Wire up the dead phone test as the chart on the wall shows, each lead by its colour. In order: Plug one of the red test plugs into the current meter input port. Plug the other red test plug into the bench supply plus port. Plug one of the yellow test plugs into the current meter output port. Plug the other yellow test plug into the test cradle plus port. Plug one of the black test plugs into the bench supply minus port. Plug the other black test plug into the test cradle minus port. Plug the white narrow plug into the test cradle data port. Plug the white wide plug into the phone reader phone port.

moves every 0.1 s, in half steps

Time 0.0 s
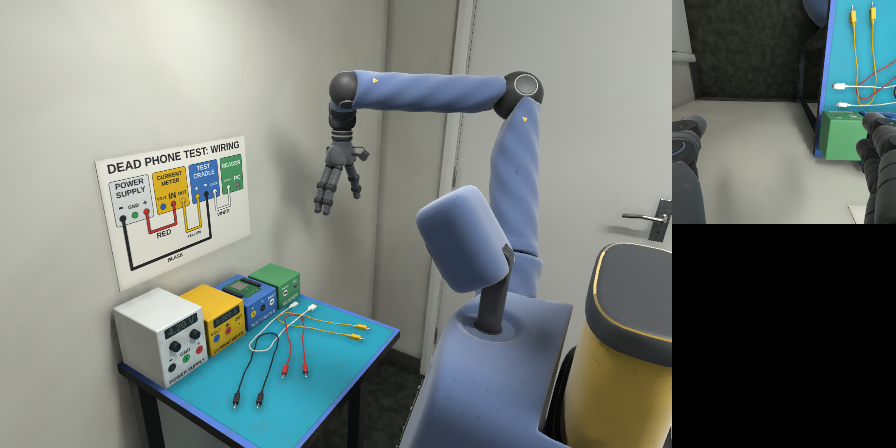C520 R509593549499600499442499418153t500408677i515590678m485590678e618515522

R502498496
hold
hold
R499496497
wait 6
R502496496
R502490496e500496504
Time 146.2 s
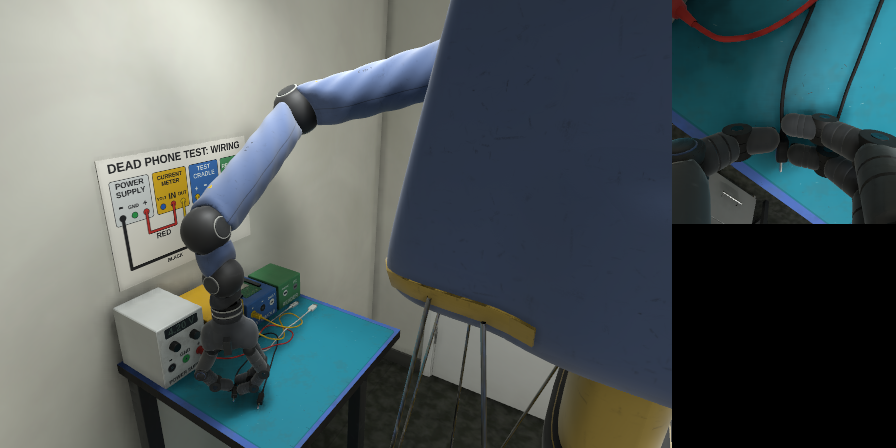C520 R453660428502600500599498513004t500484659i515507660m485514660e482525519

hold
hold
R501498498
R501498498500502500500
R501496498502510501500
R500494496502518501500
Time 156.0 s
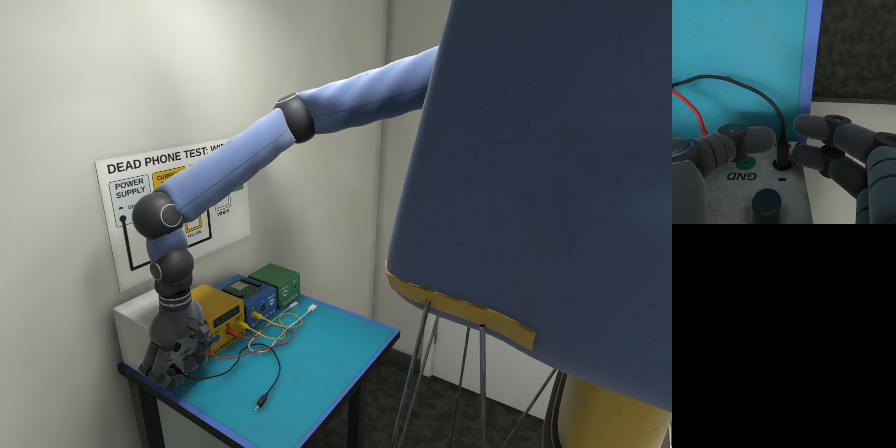C520 R424655432494600501444498417015t500481659i515518660m485518660e481530517

hold
R502494495t500498500i500502500m500502500
R508490493
R516486489t500498500i500502500
R518484488
R518480488
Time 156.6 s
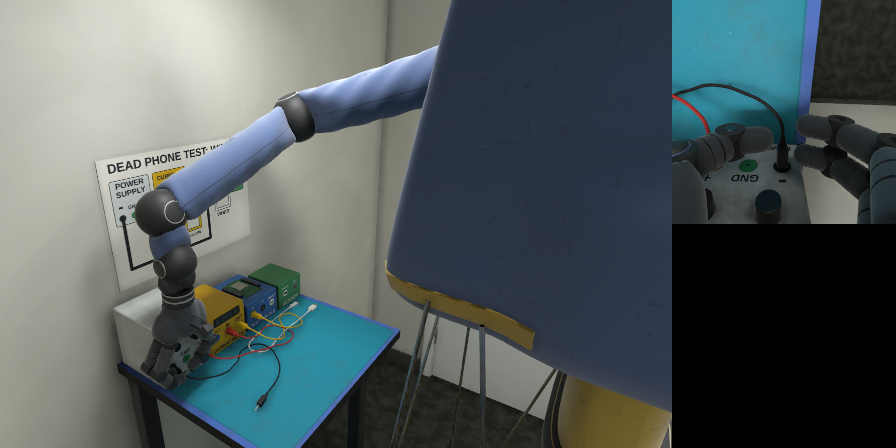C520 R427653431494600501444498417020t500478659i515520660m485521660e481529517

R521478487
R518482488e497490501
hold
hold
hold
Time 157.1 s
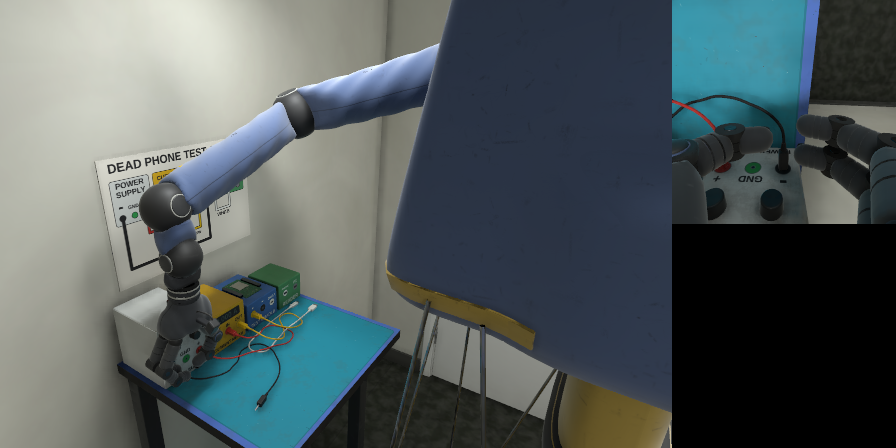C520 R430649429494600501444498417020t500478659i515520660m485521660e481527518

R502498496501492498500
R505496494501482498500
R508492493500476500500
R510490493498474499500
R514490493499472497500
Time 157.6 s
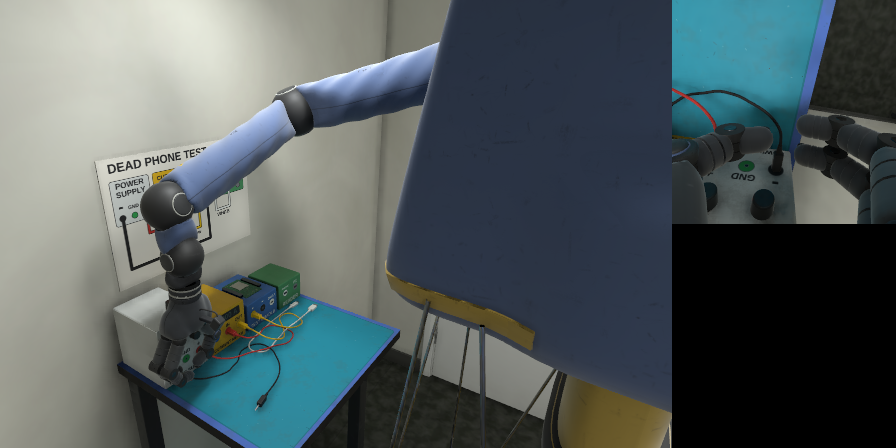C520 R431649428495600500458498409020t500478659i515520660m485521660e481525518

R517490492501472498500
R521490492500470500500
R524490491500468500500e499482506
R528490491501466498500
R527492493501466498500
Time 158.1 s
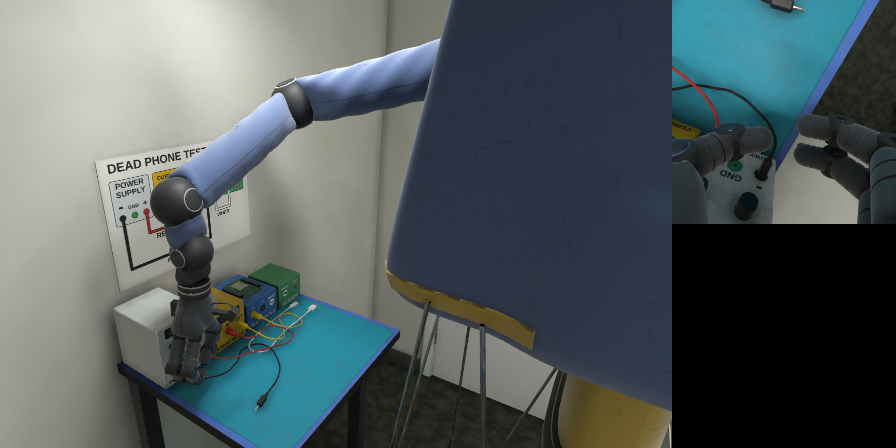C520 R437646427496600499486498401020t500478659i515520660m485521660e480521519

R528496495501464498500
R529498498501464498500
R532498497501464498500
R532500497501464498500
R535500496501462498500e501486507
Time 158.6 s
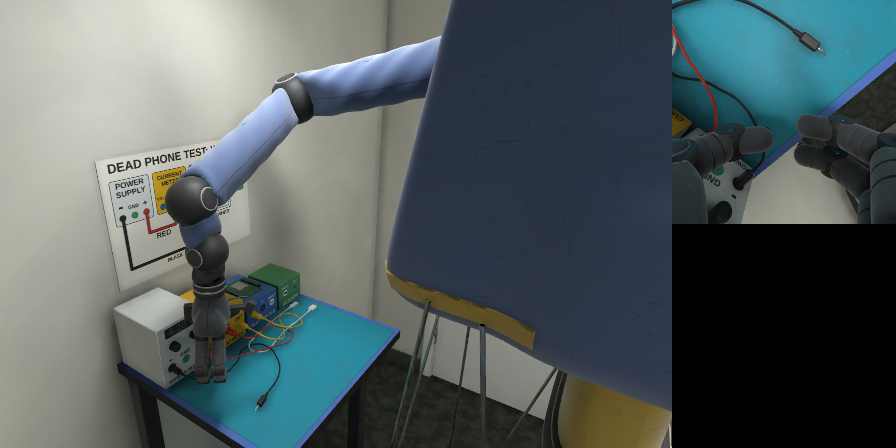C520 R444646427497600498516499401020t500478659i515520660m485521660e480518521

R537502497501462498500
R536502498501462498500
R536504498501462498500
R536506498501462498500
R536508498501462498500
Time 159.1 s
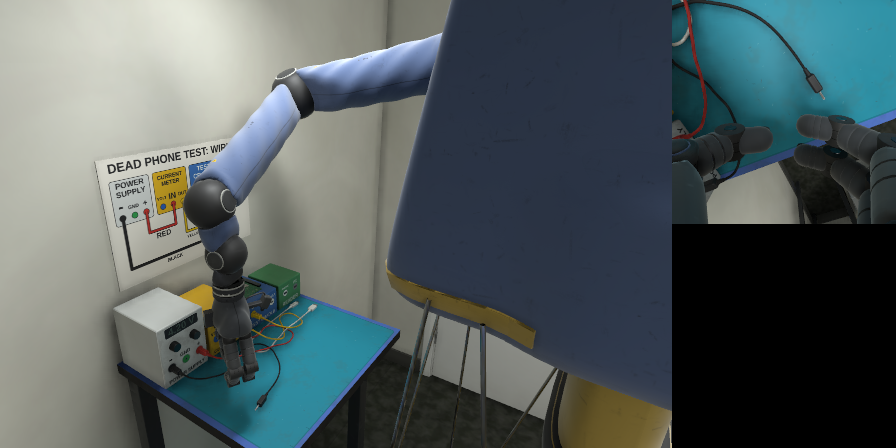C520 R455647427499600498553499415020t500478659i515520660m485521660e481516522

R533508500501464498500e499492502
R531508499501464498500
R529510498500464500500
R529512498500466500500
R527518499503468499500
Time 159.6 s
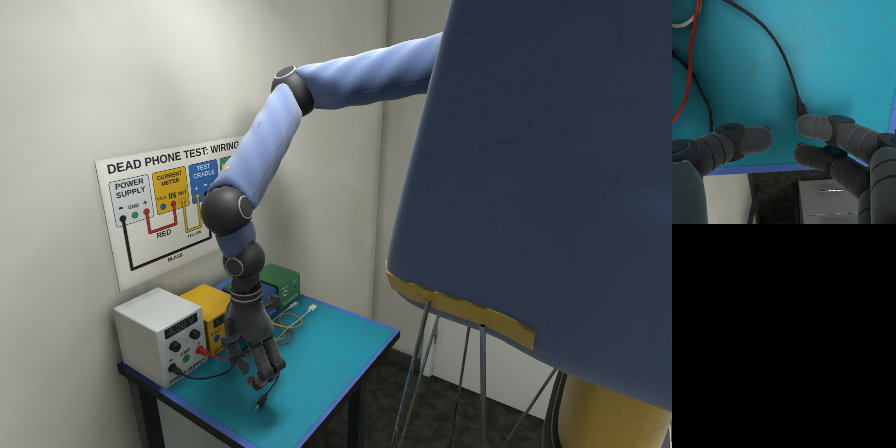C520 R463651427500600499578499437020t500478659i515520660m485521660e480515522

R521520496503468499500
R517520497500468500500
R512520497500470500500e498500495
R510518498502474501500
R508516497502476501500
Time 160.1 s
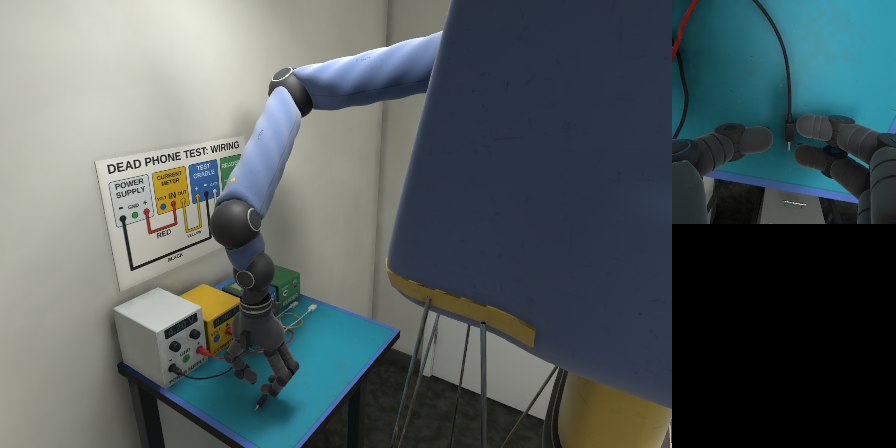C520 R467656427500600500592500462020t500478659i515520660m485521660e479515519

R506514496500478500500
R503512497500482500500
R503510499
R503508499
R502502496500500500500
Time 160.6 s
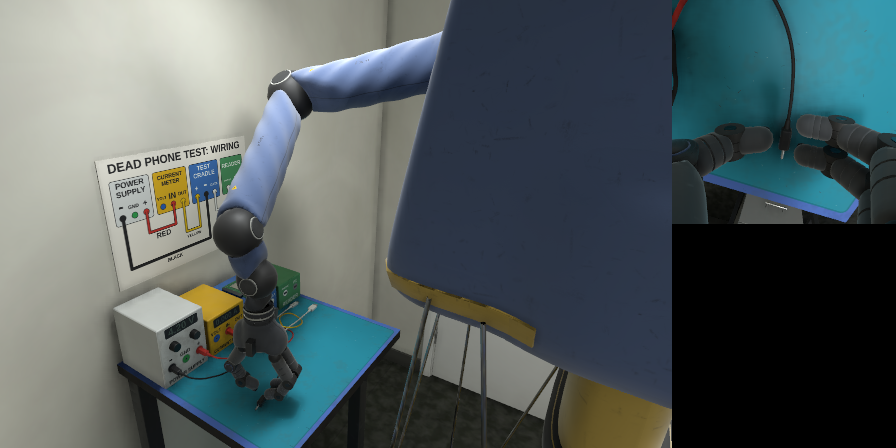C520 R468660427500600500596500473020t500478659i515520660m485521660e479517518

R502500496
hold
hold
R501504498
R503512499
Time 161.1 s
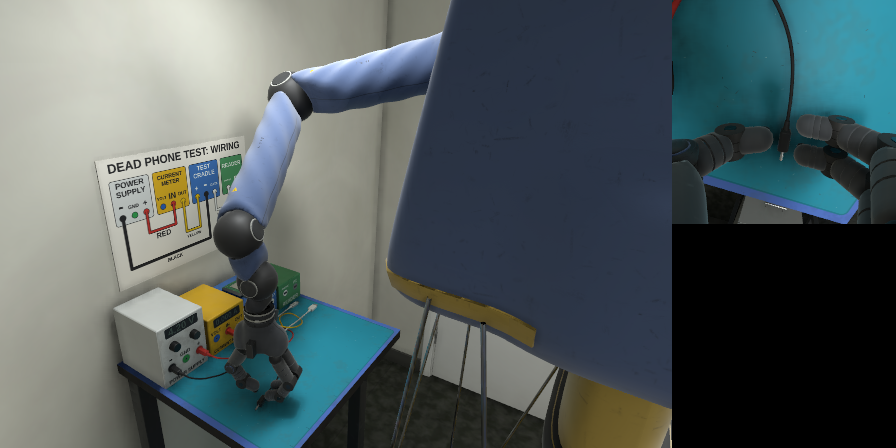C520 R468661427500600500596500473020t500478659i515520660m485521660e479517518

R503516499
R502516501
R500512500
R501508498
hold
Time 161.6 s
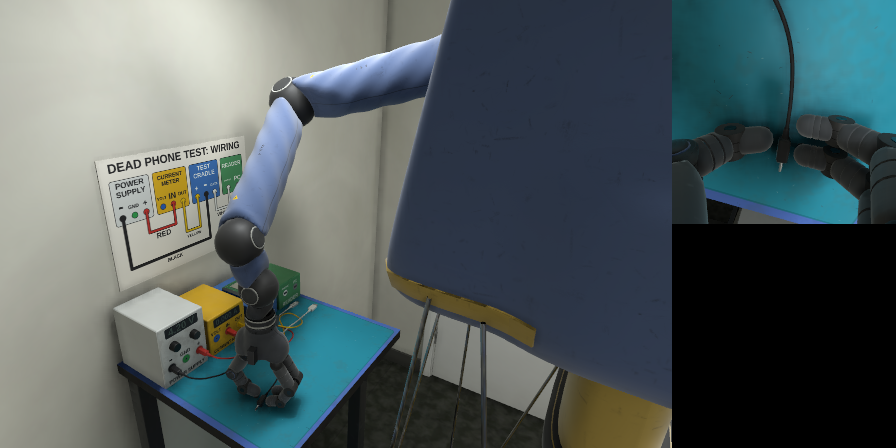C520 R468665427500600500596500473020t500478659i515520660m485521660e479521518

R503500499
Rt500505500i500496500m500495500
Rt500506500i500495500
Ri500495500m500495500
Rt500504500i500495500m500495500
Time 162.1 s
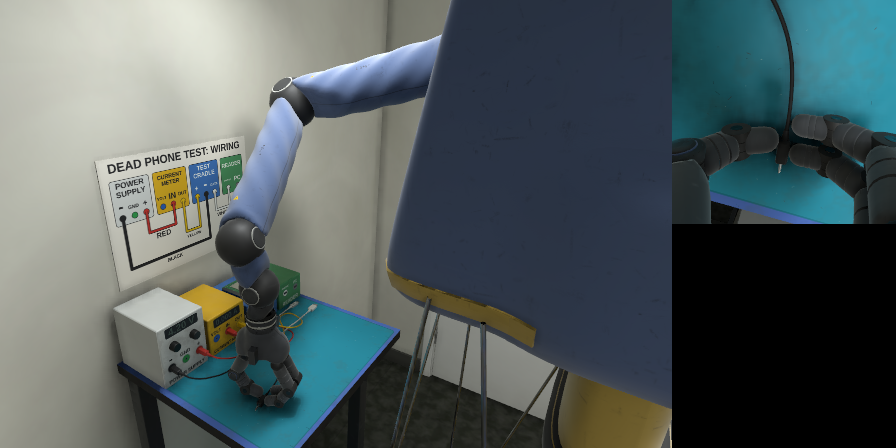C520 R469665427500600500596500473010t500484659i515516660m485516660e480521518

Rt500503500i500495500m500495500
Rt500498500i500495500m500499500
Ri500495500
Ri500494499
Ri500494499
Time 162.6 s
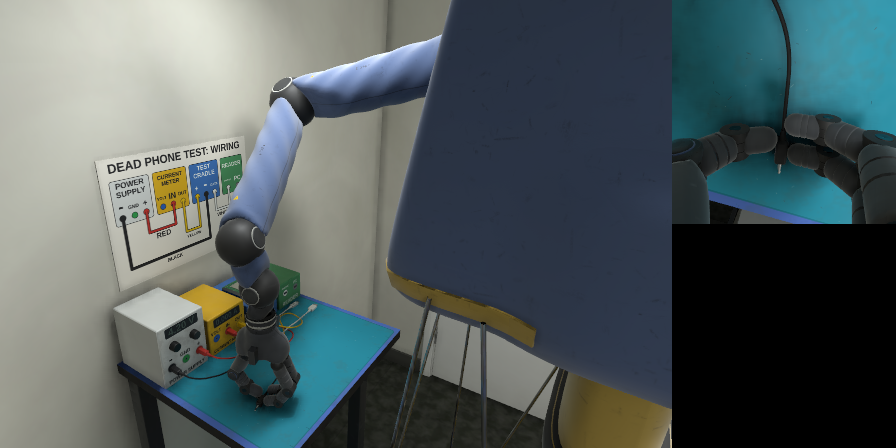C520 R469665427500600500596500473007t500482659i515509660m485514661e480521518

Ri500494500
Ri500495500
Rt500503499i500500499m500498499
R502494496t500504499i500500499m500497499
R502490496
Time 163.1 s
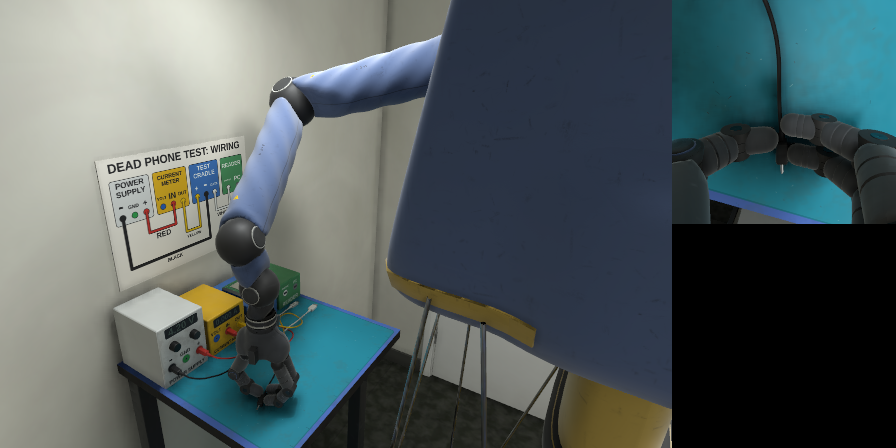C520 R469664427500600500596500473005t500483659i515506660m485514661e480521518

R499484497
R499480497m500497499
R501478498
R501478498
hold
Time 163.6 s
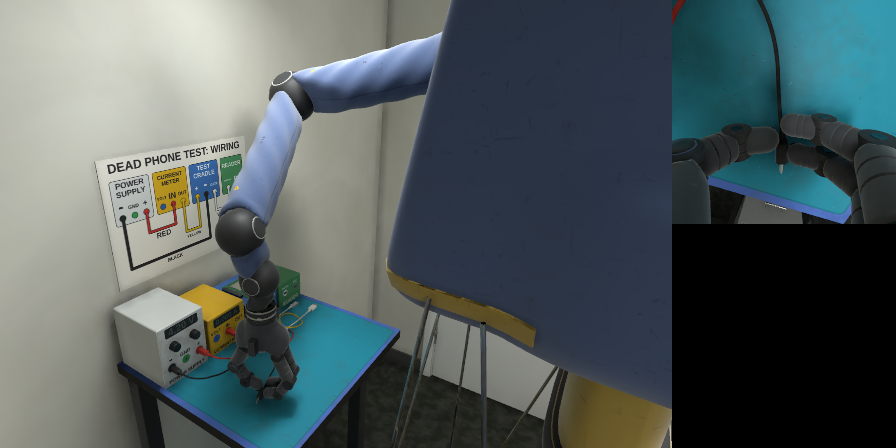C520 R469660427500600500596500473004t500484659i515506660m485514661e479517519

R500494496
hold
hold
Rt500503499i500498499m500496498
hold
hold
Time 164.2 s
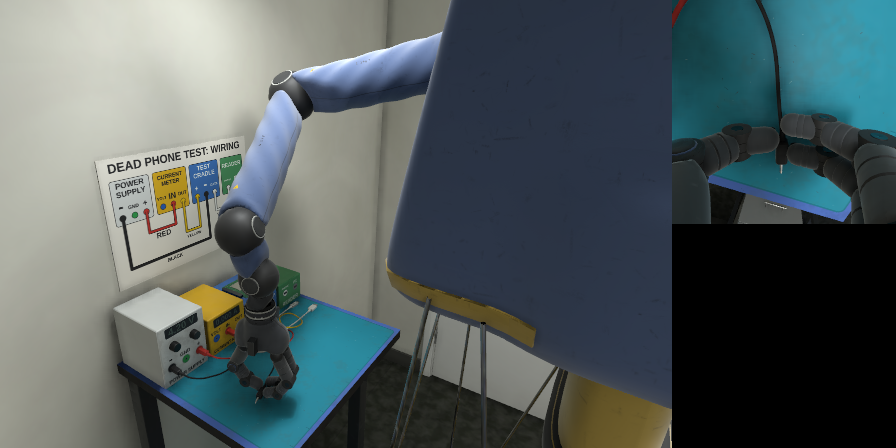C520 R469659427500600500596500473004t500484659i515506660m485514661e479517519

hold
R501498498
R501496498501504498500t500503498
R500492500501510498500
R502488501499516497500e503494508
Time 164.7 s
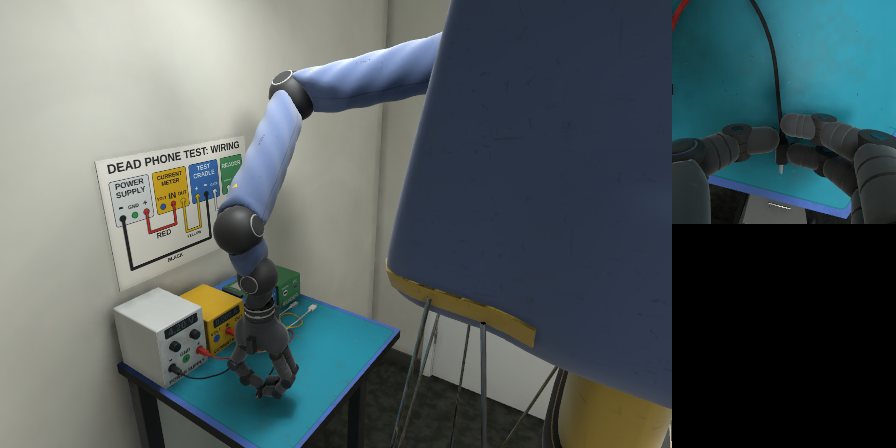C520 R469658427501600500595499469004t500484659i515506660m485514661e479517519

R503484503500520496500
R502480505500522496500i500497499
R501478507500522496500
R505478509497524497500t500504498
R508476512497524497500
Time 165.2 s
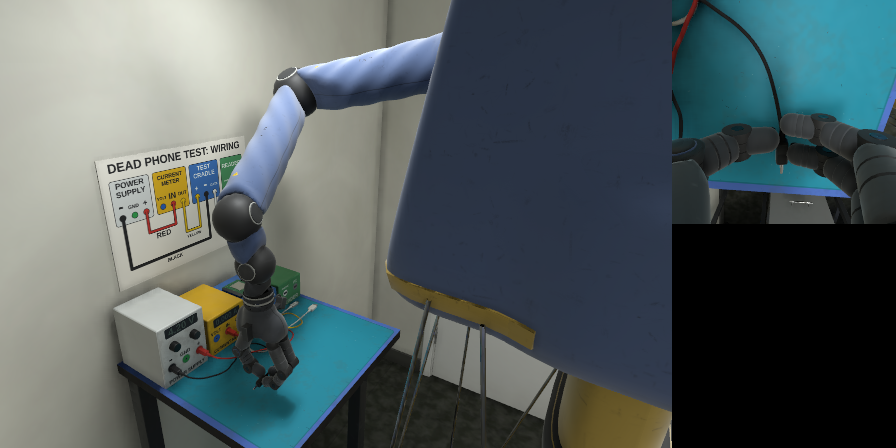C520 R470654429504600498587496451004t500484659i515506660m485514661e482515524

R510476517498526495500m500495498
R509474519498528495500
R509476524498528495500
R511478525498528495500i500497498
R514480528497530497500
